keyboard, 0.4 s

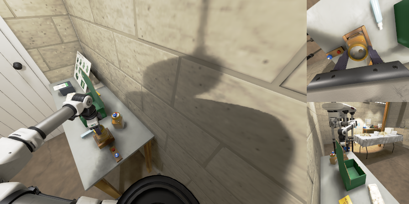R -326 573 381, -1 100 0, -48 -1 88, 58. Base. Camera 699, 0 68 73, 100 0 0

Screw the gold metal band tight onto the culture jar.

> a1 e47 x5
